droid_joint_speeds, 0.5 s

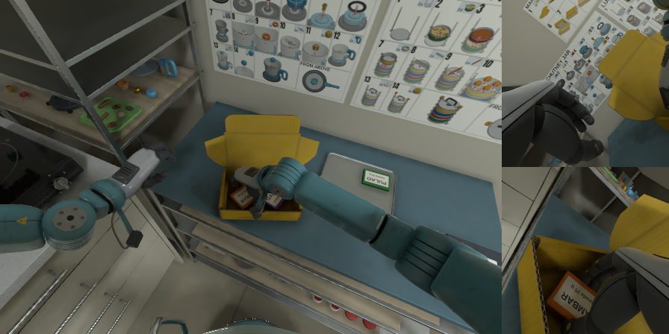R joints 39 14 -61 84 26 -52 18, 481 14 30, 5 4 -100, 75 66 6, 55, tips 16 11 124, 21 81 125, 4 81 125. L joints 75 66 -117 126 -45 -48 110, 462 198 182, 64 -18 -75, -65 40 -65, 24, tips 15 -27 124, 21 -67 126, 4 -66 125. Torso joints 391. Base. Head 0 52. Camera 117 0 620, 62 0 -79, 0 -100 0

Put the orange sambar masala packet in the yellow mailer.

[-0.02, -0.01, -0.01, -0.07, -0.01, 0.07, -0.02, 0.40, -0.002, -0.025, 0.002, 0.000, 0.018, 0.001, 0.000, 0.012, 0.002, 0.00, 0.00, 0.00, 0.00, 0.00, 0.00, 0.00, 0.75, 0.000, 0.000, 0.000, 0.000, 0.000, 0.000, 0.000, 0.000, 0.000, 0.000, 0.000, 0.000, 0.000, 0.00, 0.00]
